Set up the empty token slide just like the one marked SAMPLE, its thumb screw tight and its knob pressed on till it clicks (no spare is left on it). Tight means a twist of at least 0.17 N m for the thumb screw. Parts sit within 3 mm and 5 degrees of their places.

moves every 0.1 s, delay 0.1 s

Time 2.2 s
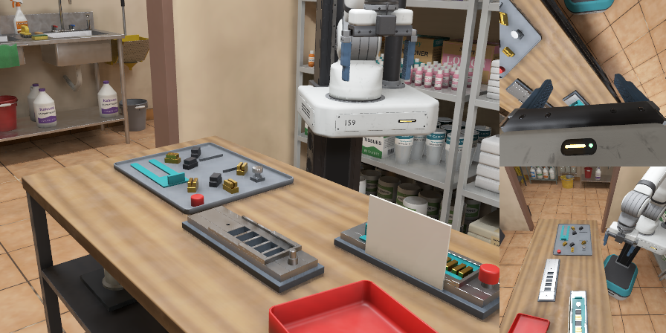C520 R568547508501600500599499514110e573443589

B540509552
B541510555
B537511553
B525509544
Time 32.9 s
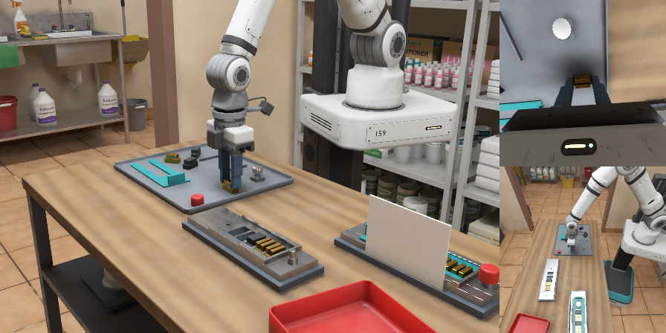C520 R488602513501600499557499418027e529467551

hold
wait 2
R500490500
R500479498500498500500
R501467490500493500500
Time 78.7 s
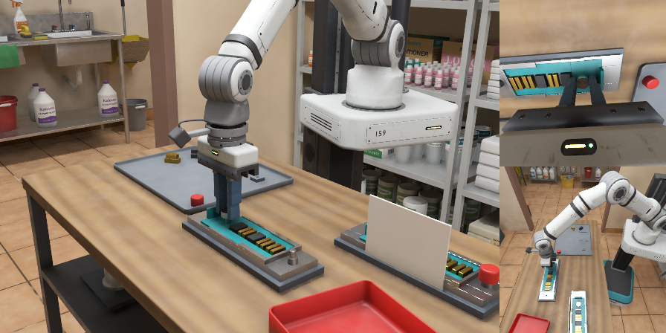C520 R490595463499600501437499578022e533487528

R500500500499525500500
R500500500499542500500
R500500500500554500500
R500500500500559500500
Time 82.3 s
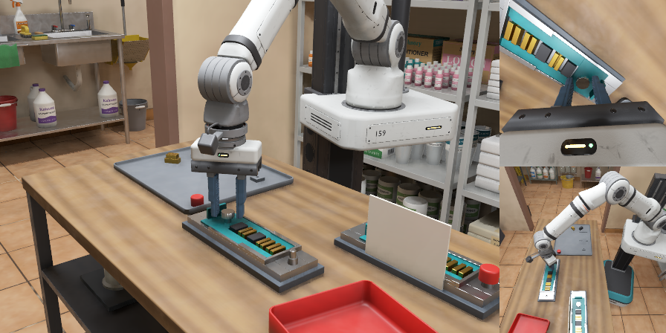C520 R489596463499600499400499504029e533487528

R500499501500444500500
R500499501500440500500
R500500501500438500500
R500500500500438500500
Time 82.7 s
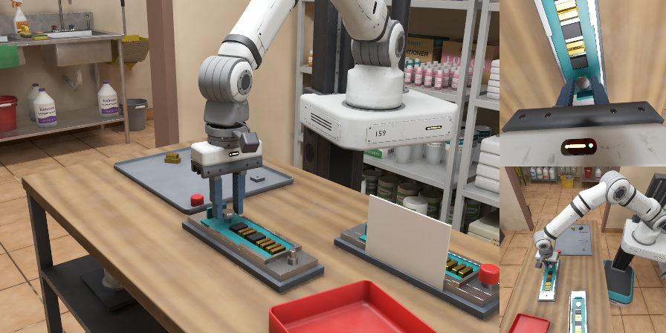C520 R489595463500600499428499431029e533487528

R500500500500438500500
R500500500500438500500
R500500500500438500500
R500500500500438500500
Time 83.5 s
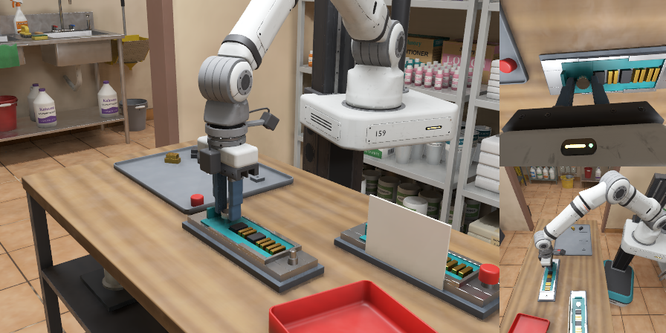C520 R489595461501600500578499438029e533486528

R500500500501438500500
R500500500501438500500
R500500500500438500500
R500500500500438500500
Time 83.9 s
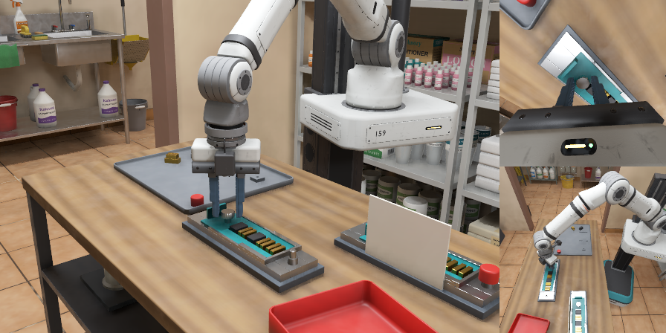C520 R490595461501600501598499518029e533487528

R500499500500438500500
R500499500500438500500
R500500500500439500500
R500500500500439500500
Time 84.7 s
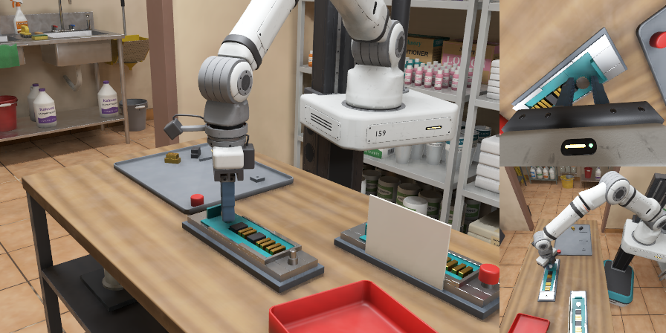C520 R490595462499600501470499595029e533487527

R500500500500461500484
R500499501500478500500
R500499501500491500500
hold
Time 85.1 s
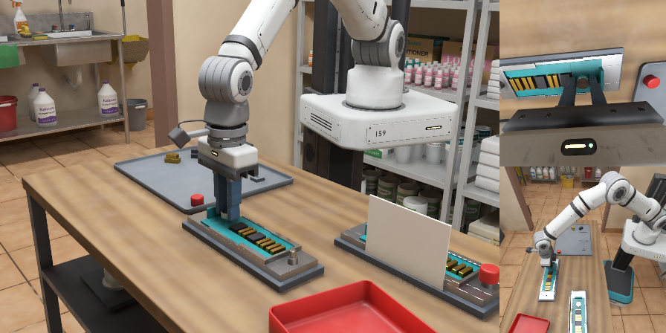C520 R490596463499600501437499578023e533487528

R500499500500503500500
R500500500500517500500
R500500500499533500500
R500500500499548500500
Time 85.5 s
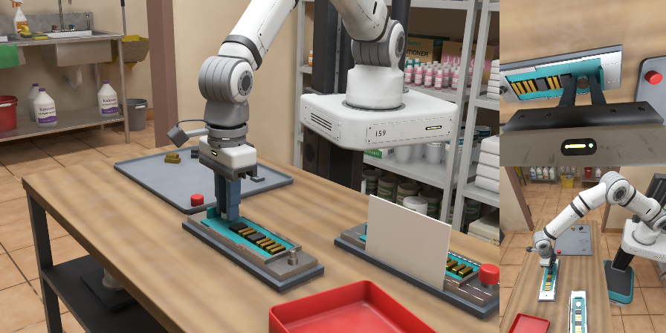C520 R490596463499600501455499589022e533487527

R500500500500557500500
R500500500500561500500
R500500500500562500500
R500500500499562500500
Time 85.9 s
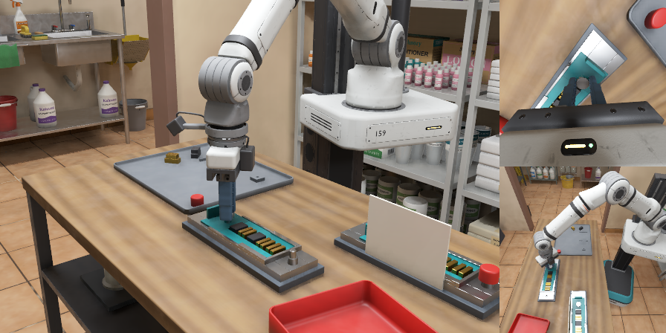C520 R490596462499600501534499594022e533487527

R500500500499562500500
R500500500500562500500
R500500500500562500500
R500500500500562500500
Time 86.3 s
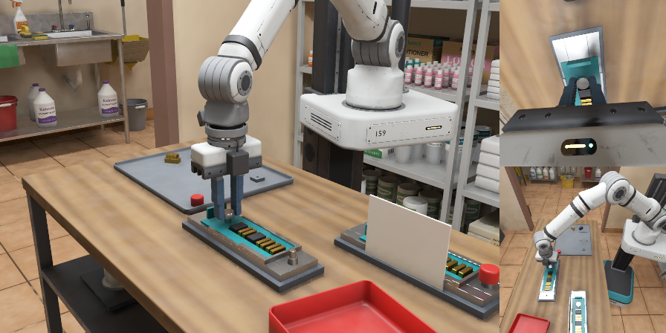C520 R490596461500600501593499536022e533487527

R500500500500562500500
R500500500500561500500
R500500500500561500500
R500500500500562500500
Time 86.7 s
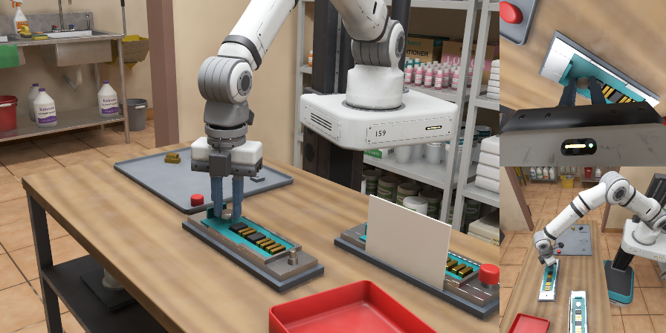C520 R489596461501600500589499454022e533487527

R500500500500562500500
R500500500500562500500
R500500500500562500500
R500500500500562500500
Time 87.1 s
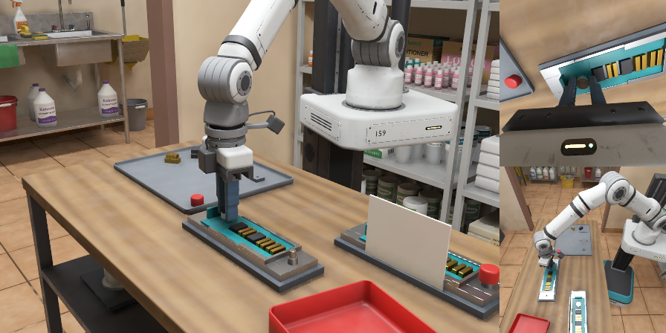C520 R489596462501600500523499403022e533487528

R500500500500562500500
R500500500500562500500
R500500501500562500500
R500500501500562500500
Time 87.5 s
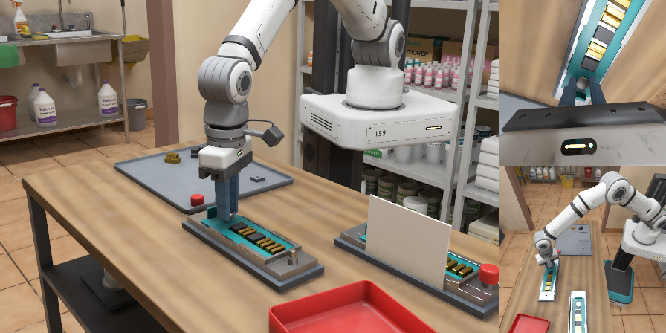C520 R489596462500600499442499419022e533487528

R500500501500562500500
R500500501500562500500
R500500501500560500500
R500500501500551500500
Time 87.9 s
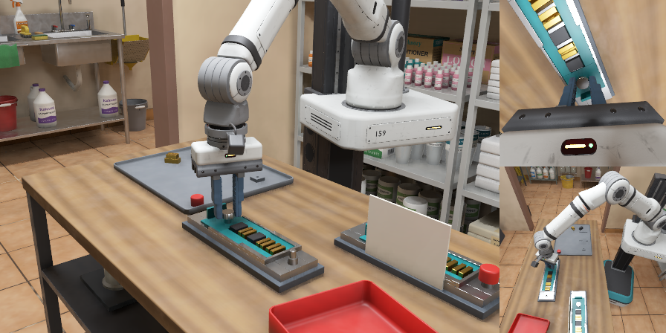C520 R489596463499600499401499490022e533487528

R500500501500539500500
R500500501500522500500
hold
hold
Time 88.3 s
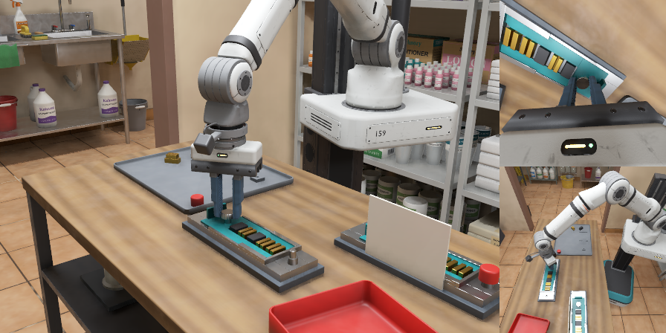C520 R489596463499600499403499526022e533487528

R500500501500500500500
hold
hold
R500500501500499500514
R500499501500496500507
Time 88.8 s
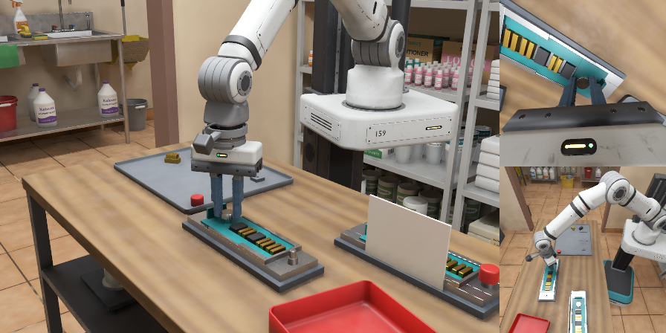C520 R489596463499600499404499527022e533487528

R500499501500483500500
R500499501500468500500
R500499501500453500500
R500499501500444500500
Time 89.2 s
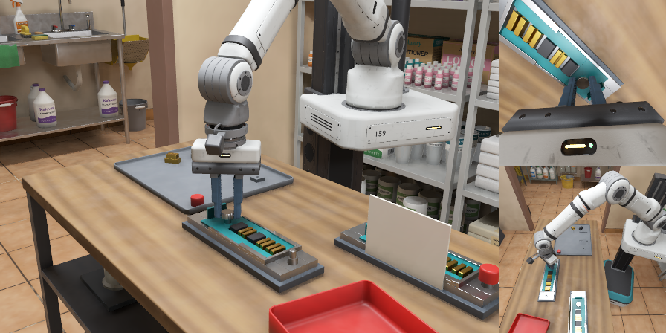C520 R489596463499600499401499489029e533487528

R500500500500440500500
R500500499500440500500
R500500500500440500500
R500500500500440500500
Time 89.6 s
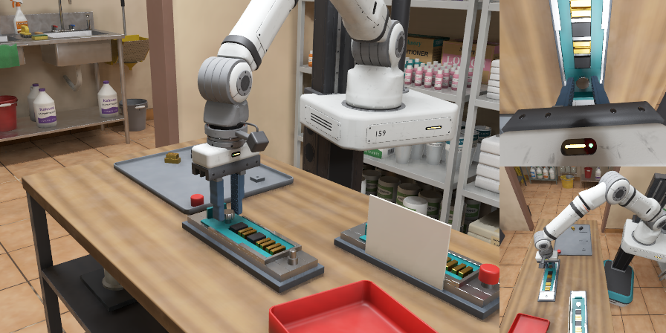C520 R489596462500600499433499426029e533487528

R500500500500440500500
R500500500500440500500
R500500500500440500500
R500500500500440500500
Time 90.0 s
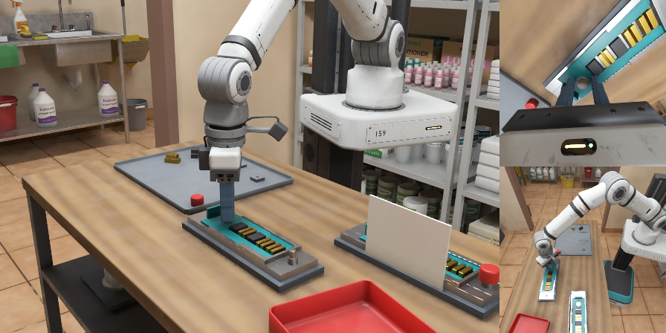C520 R489596462501600499519499402029e533487528

R500500500500440500500
R500500500500441500500
R500499501500441500500
R500500500500440500500
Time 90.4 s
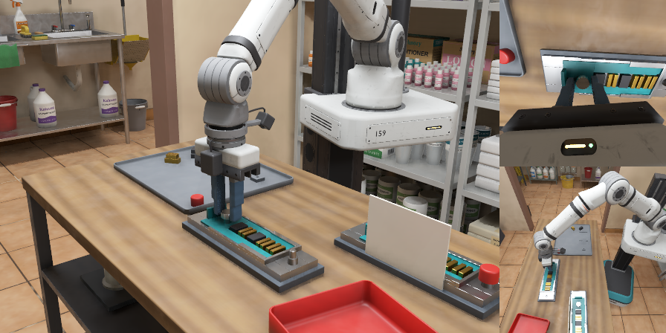C520 R489596461501600500579499439029e533487528

R500500500500440500500
R500500500500442501500
R500499500500451501500
R500499501500462500484
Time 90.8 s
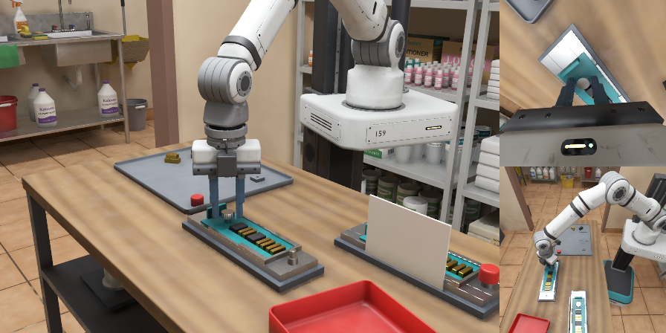C520 R490596461500600501598500522029e533487528

R500500500500478500500
hold
R500500500
R500500500500503500500
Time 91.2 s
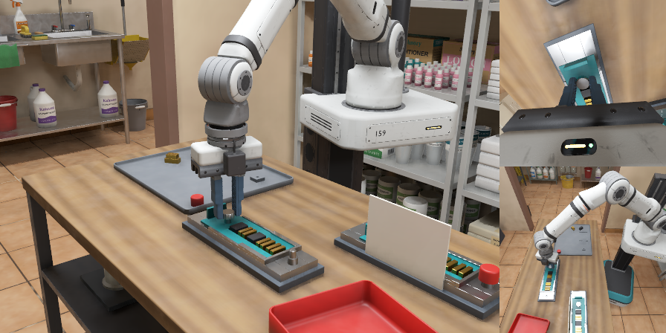C520 R490596462500600501591499541023e533487528

R500500500500515500500
R500500500500530500500
R500500500500544500500
R500500500500552500500
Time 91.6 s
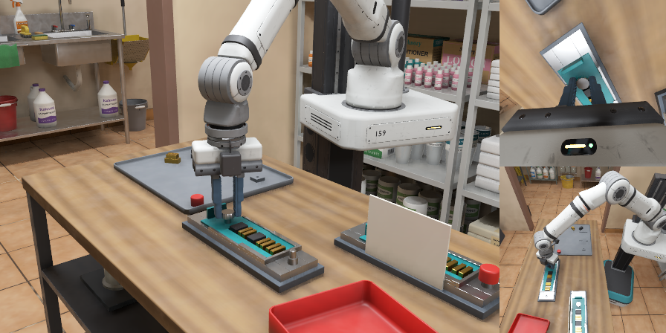C520 R490596461501600501599499515023e533487528

R500500500500556500500
R500500500500557500500
R500500500500557500500
R500500500500557500500
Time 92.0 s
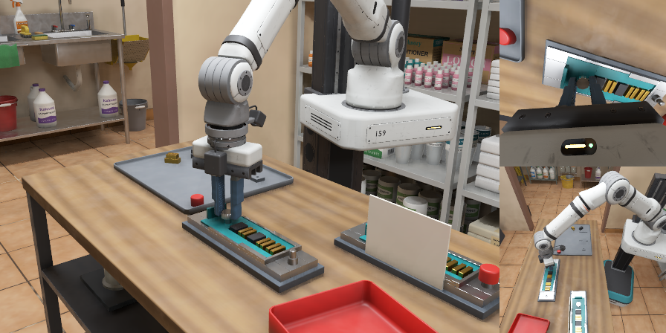C520 R489596461501600500581499442023e533487528

R499500500500556500500
R499501500500556500500
R499501500500557500500
R499501500500555500500
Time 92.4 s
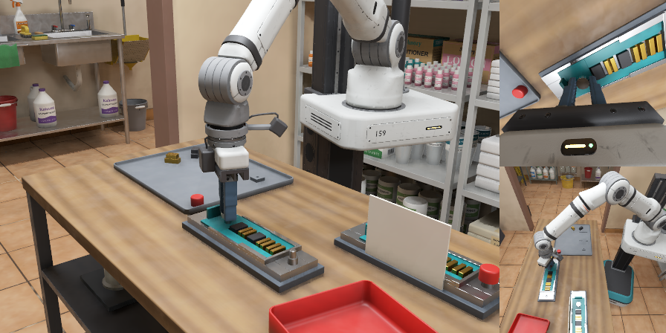C520 R489596462501600499507499400023e533487527

R499501500500547500500
R499500501500537500500
R499501501500528500500
R499501501500523500500
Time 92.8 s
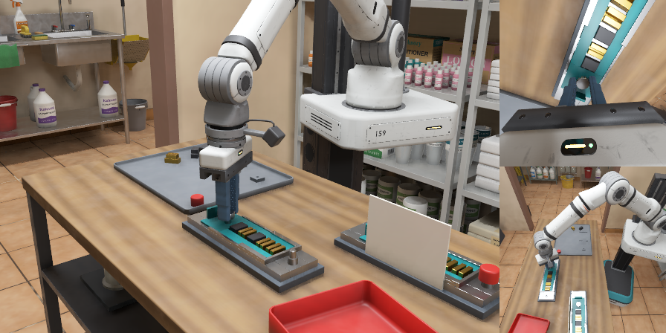C520 R489596462500600499454499411023e533487528

R499501501500521500500
R500501501500520500500
R500500501500519500500
R500500501500519500500
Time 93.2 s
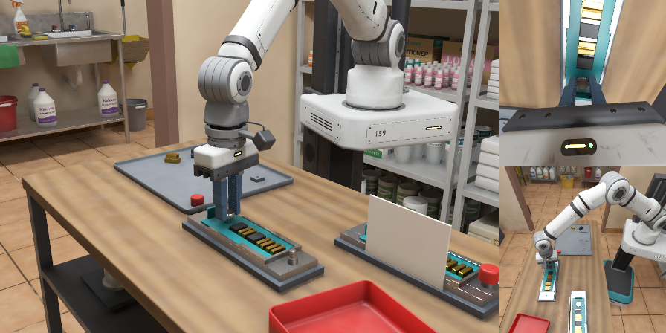C520 R489596462500600499431499428023e533487528

R500500501500520500500
R499500501500520500500
R500500501500520500500
R500500501500520500500
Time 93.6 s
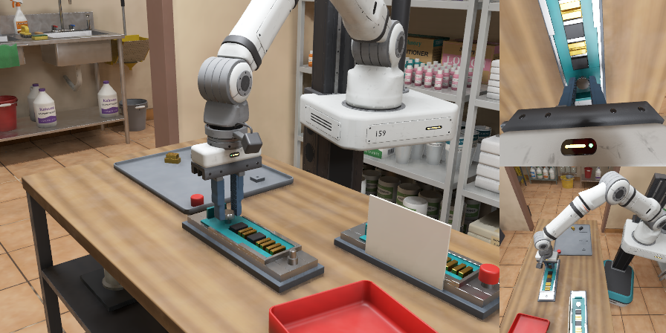C520 R489596462500600499414499449023e533487528

R500500501500520500500
R500500501500519500500
R500500501500519500500
R500500501500520500500
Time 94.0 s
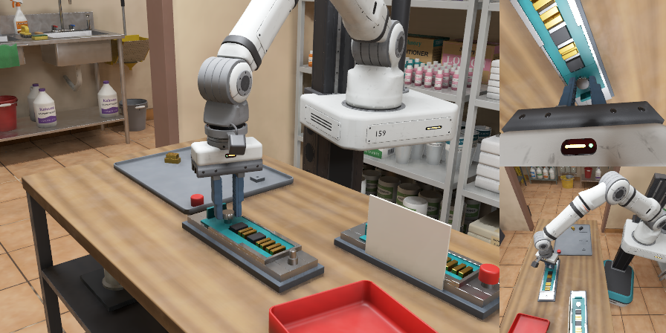C520 R489596462500600499404499471023e533487528

R500500501500520500500
R500500500500519500500
R500500500500515500500
R500500500500510500500
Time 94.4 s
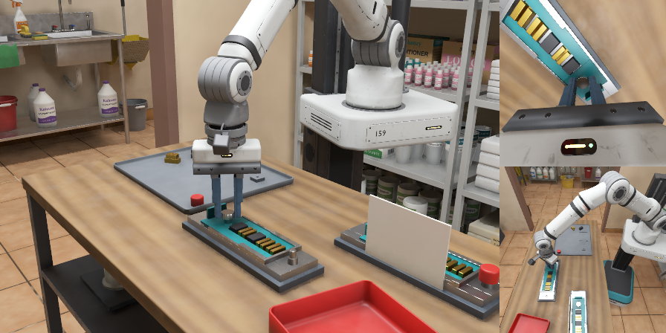C520 R489596463499600499400499499022e533487528

R500500500500508500500
R500500500500507500500
R500500500500507500500
R500500500500507500500
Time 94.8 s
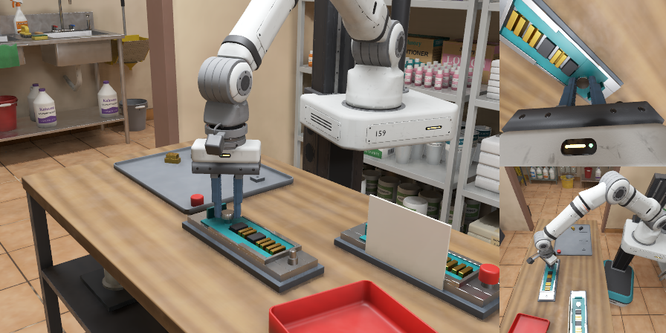C520 R489596463499600499400499508022e533487528

R500500500500507500500
R500500500500507500500
R500500500500500500500
hold
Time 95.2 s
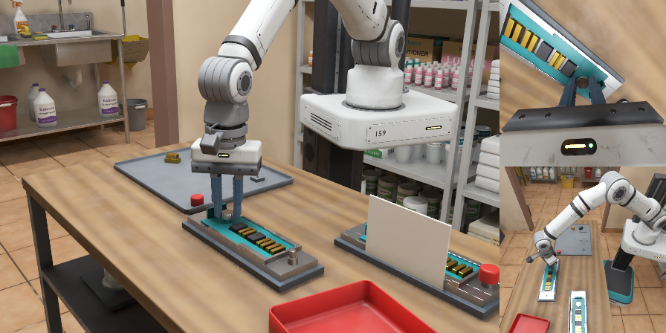C520 R489596463499600499401499515022e533487528

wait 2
R500500500500499500500
hold
R500500500500503500500
R500500500500509500500
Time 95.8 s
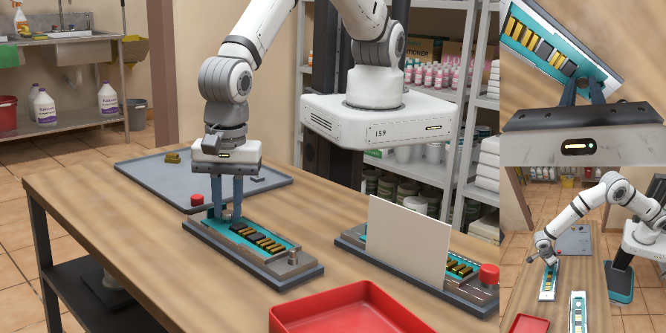C520 R489596463499600499401499514022e533487528

R500500500500513500500
R500500500500513500500
R500500500500509500500
hold
